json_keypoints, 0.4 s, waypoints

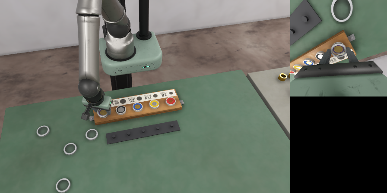R 402 -138 48, -22 11 -97, -44 -90 0, 51. Base. Camera 1066 -98 919, -62 14 -77, 22 98 0
{"arm": {"points": [428.5, -151.9, 164.4, 417.7, -106.6, 48.3, 386.5, -170.1, 47.9]}, "base": [0.0, 0.0, 0.000]}

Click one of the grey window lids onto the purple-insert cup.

{"arm": {"points": [398.3, -136.6, 161.8, 410.8, -108.6, 41.9, 384.2, -163.1, 41.7]}}
